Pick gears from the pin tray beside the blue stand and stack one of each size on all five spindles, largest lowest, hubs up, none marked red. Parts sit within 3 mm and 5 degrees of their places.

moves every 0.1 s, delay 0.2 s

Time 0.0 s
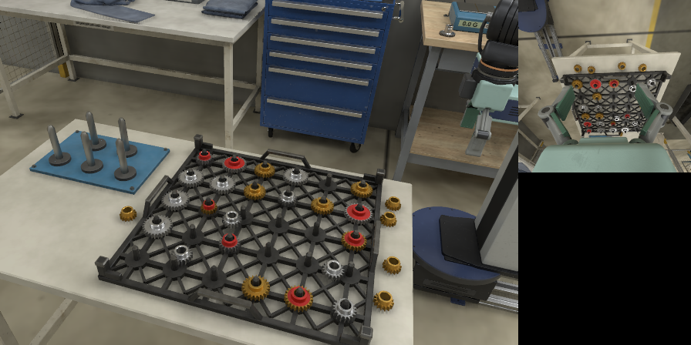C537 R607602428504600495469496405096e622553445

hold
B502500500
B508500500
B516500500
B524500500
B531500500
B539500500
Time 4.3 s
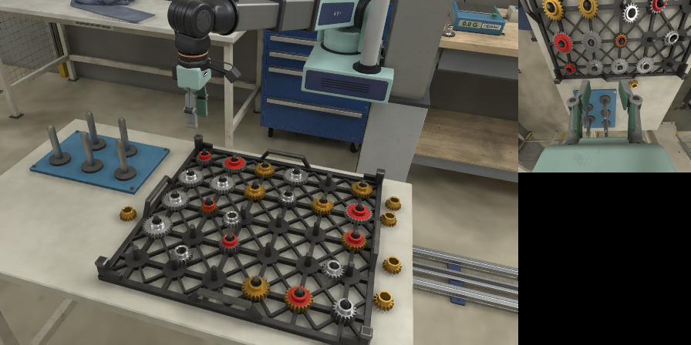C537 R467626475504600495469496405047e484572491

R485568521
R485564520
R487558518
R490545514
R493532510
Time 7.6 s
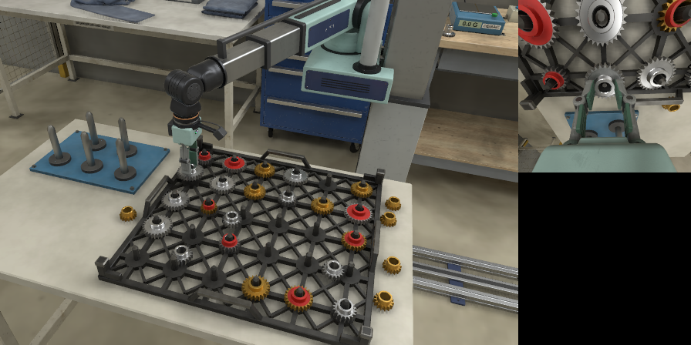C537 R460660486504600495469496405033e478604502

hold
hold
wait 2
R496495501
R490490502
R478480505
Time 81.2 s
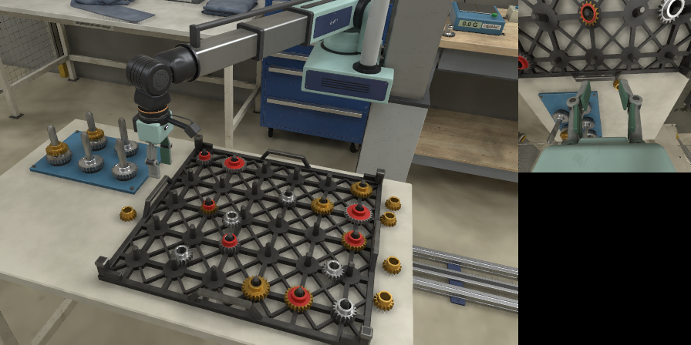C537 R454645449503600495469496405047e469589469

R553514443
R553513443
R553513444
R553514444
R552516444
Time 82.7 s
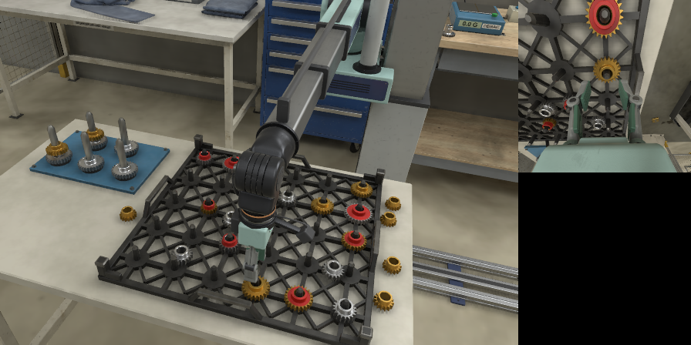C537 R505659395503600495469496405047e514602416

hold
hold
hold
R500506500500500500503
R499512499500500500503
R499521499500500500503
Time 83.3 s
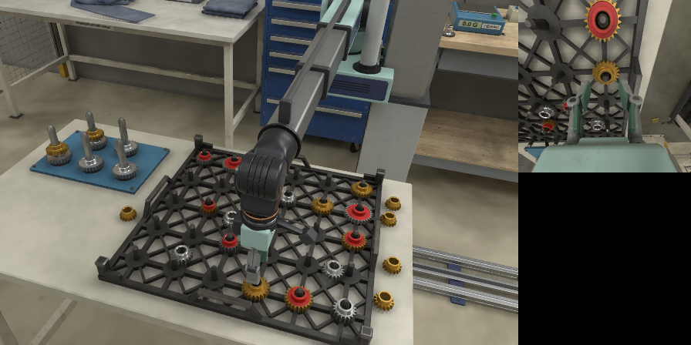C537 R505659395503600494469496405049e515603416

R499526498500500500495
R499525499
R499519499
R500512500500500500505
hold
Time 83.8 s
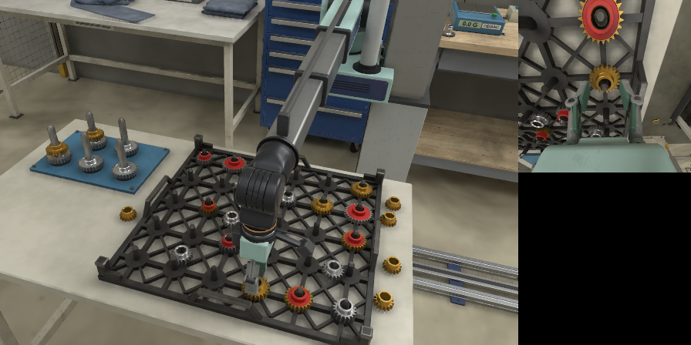C537 R505668394503600495469496405048e514610415

hold
R500500500500500500471
hold
hold
hold
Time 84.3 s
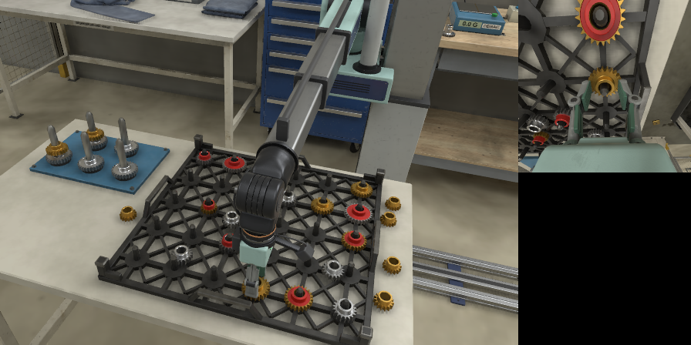C537 R505669394503600495469496405031e514612415

hold
R500495500
R500488500
R500476500
R500467500
R500467500
R500473500
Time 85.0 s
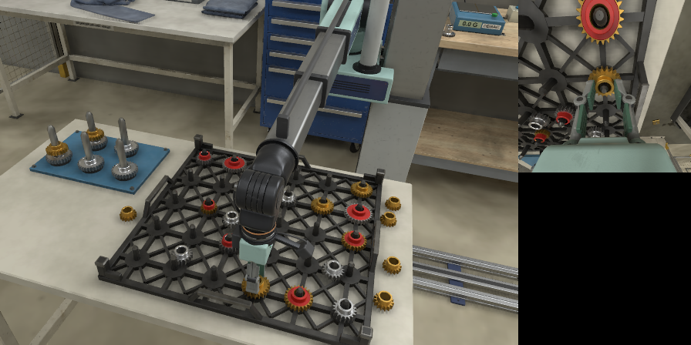C537 R505664394503600495469496405031e514607415

R500482500
hold
hold
hold
hold
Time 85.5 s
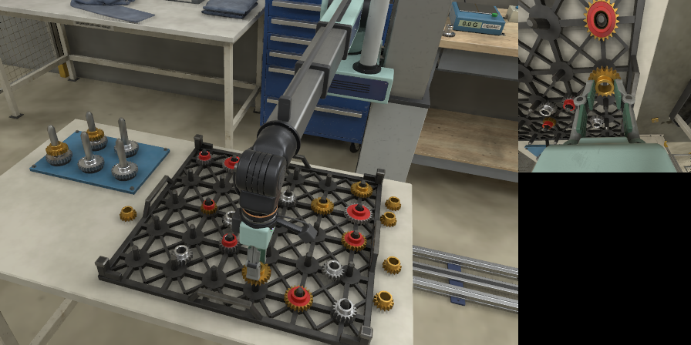C537 R505657394503600495469496405031e514601415

R495498505
R489497510
R477493521
R466490531
R454487540
R448485546
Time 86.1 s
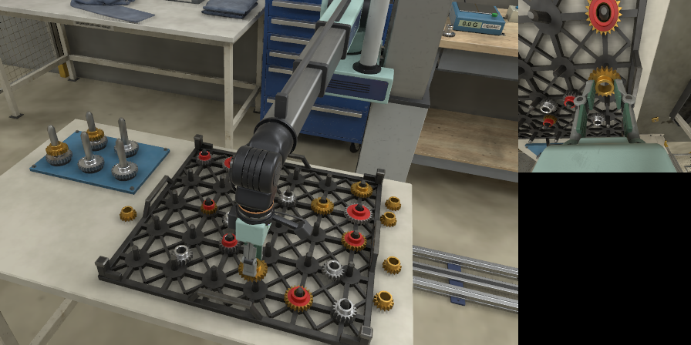C537 R499655399503600495469496405031e509599420

R444484549
R444484551
R444485552
R443485552
R443484552
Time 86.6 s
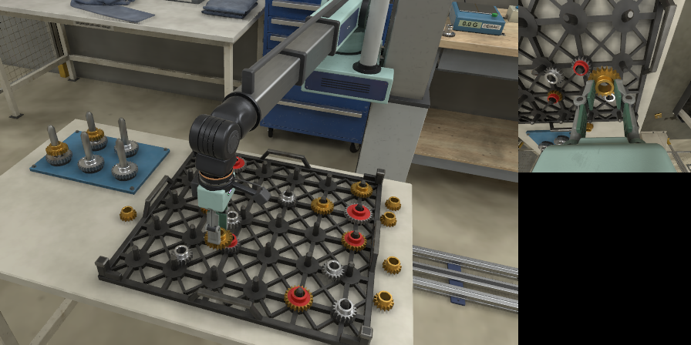C537 R478650418504600494469496405031e491594438

R442484552
R442484552
R442484552
R442484552
R442484551
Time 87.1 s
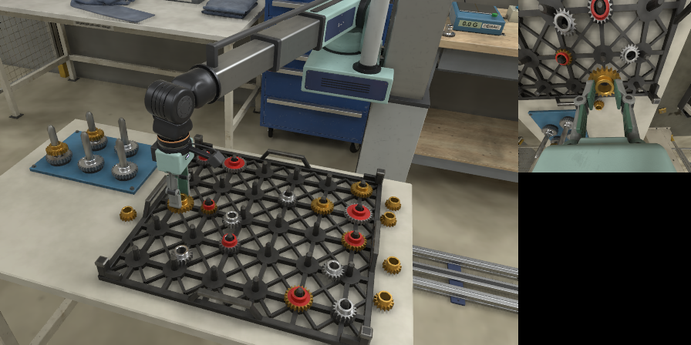C537 R457644436504600494469496405031e471589456

R441483551
R441483551
R441483551
R442484551
R442485551
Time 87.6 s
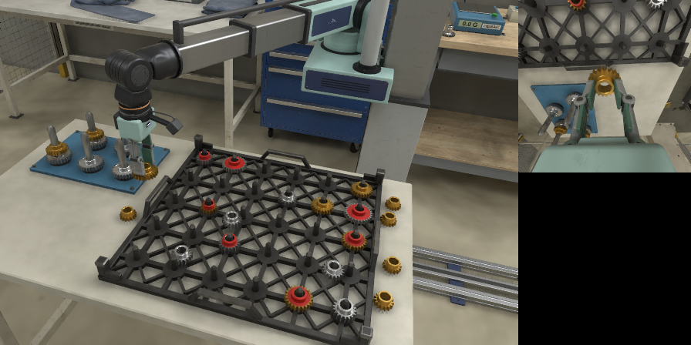C537 R432637459504600494469496405031e450583474

R442486551
R442489552
R442493553
R442496553
R443498552
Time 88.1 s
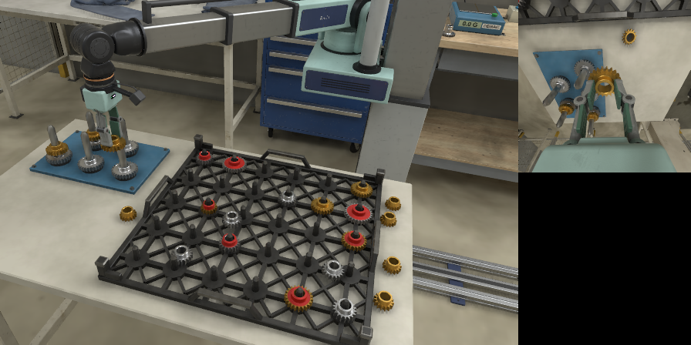C537 R411633477504600494469496405031e430579492

R448503547
R456509540
R470516528
R482521516
R492522507
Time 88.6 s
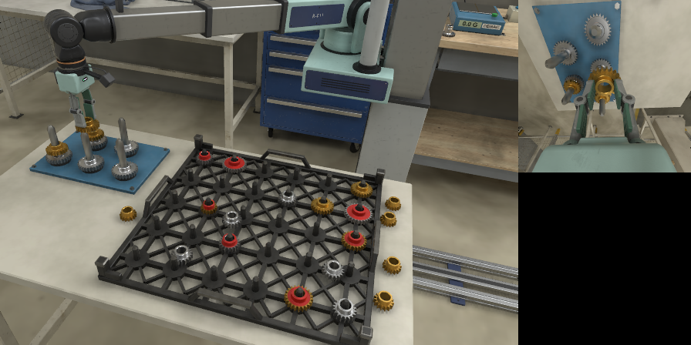C537 R390635496504600494469496405031e412581507

R497521502
R499520501
R500519500
R500524500
R501531500
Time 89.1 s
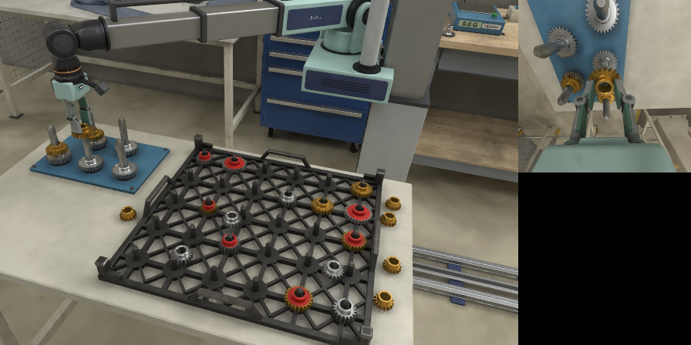C537 R387643498503600495469496405031e410589508

R501538500
R501541500
R501535500
R501526500
R501514500
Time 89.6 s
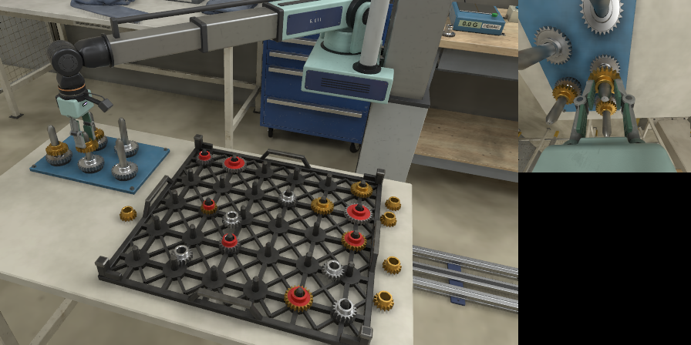C537 R388658498503600495469496405031e411601508

hold
hold
hold
R500501500500500499515
hold
hold
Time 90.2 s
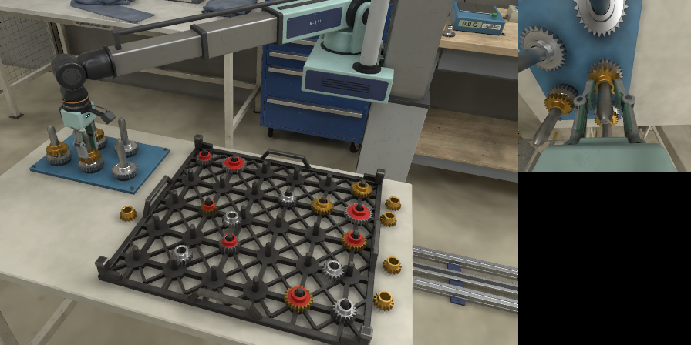C537 R388661498503600495469496405031e411604508

hold
hold
hold
R500497500
R500491500
R500478500
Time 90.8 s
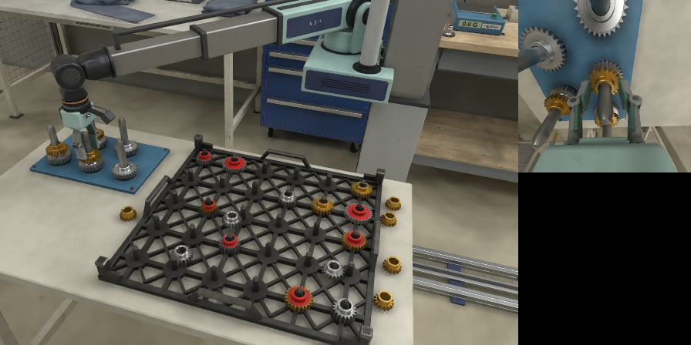C537 R388661498504600495469496405046e410605508

R500463500
R500453500
R500450500
R507455498
R519465496
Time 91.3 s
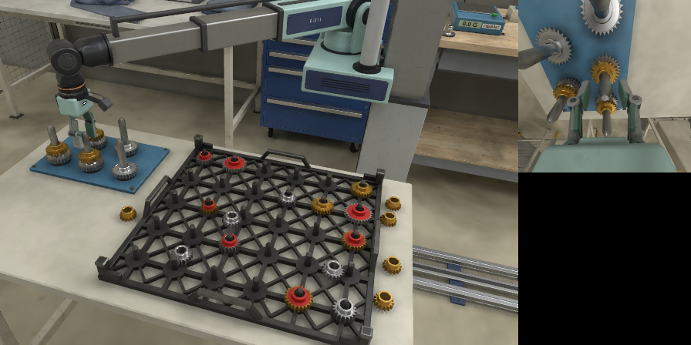C537 R388648498504600495469496405046e410593508

R536476492
R553486488
R566493485
R573498482
R575500482
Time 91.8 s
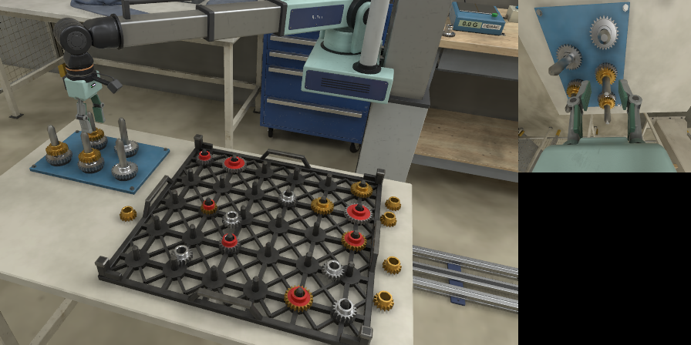C537 R405638494504600495469496405046e424584506

R575501481
R575502482500500500500
R575505483
R575508483
R575510483
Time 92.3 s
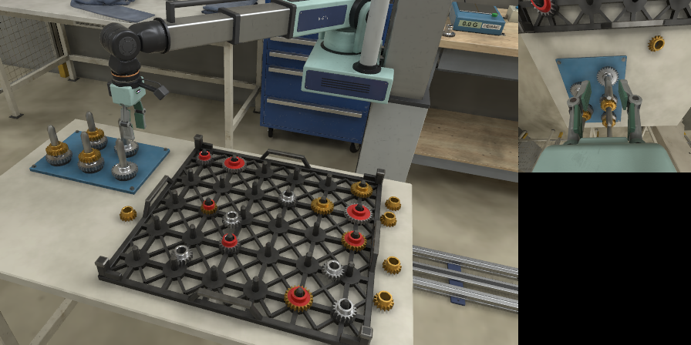C537 R431638487503600495469496405046e452585501

R575511483
R575512483
R574512484
R574513484
R574513484
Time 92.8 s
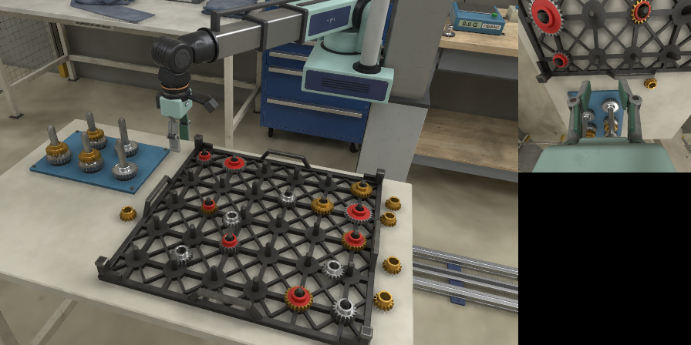C537 R464643480503600495469496405046e479588496

R574513484
R574514483
R574514483
R575513483
R574512483
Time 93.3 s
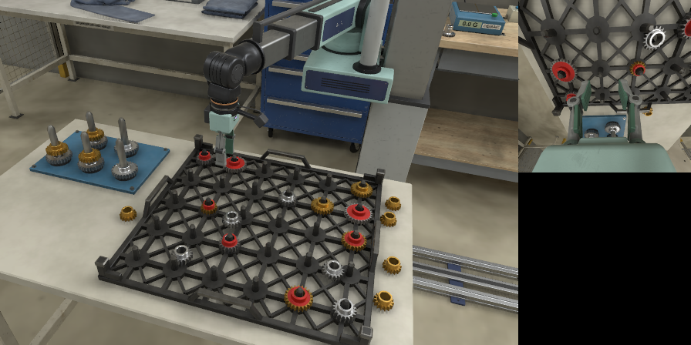C537 R490648474503600495469496405046e505593492

R574512483
R574513483
R575514483
R575514483
R573514483
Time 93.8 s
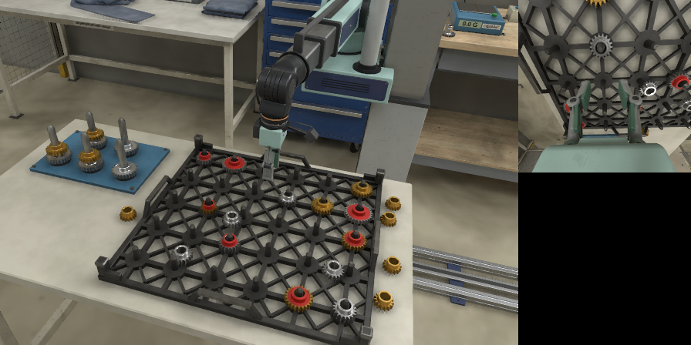C537 R520653467503600495469496405046e531597487

R568513484
R557510486
R542507490
R527504494
hold
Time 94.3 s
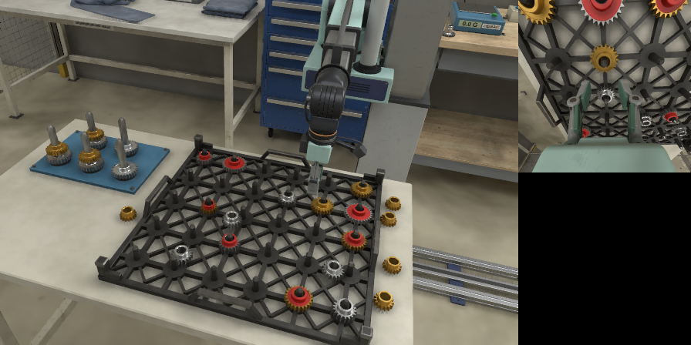C537 R546658461503600495469496405046e552601483

R506501499
hold
hold
hold
hold
R500506499500500500503
